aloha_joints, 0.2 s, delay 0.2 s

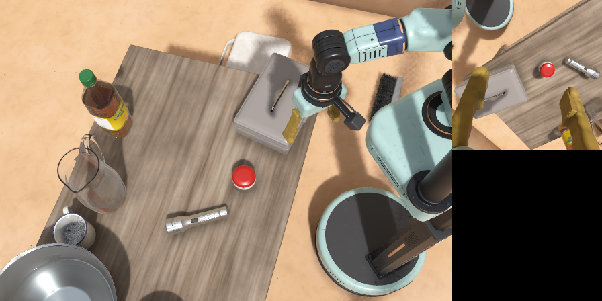R joints -70 16 84 4 77 69, 153 293 1238, -4 7 -100, 0 100 7, 88. Torso joints 905. Camera -164 570 2081, 38 -11 -92, -45 -89 -8
[-1.217, 0.283, 1.460, 0.063, 1.343, 1.207, 0.88, 0.905]

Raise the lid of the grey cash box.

[-0.791, 0.143, 2.061, 0.505, 0.824, 0.496, 0.58, 0.905]
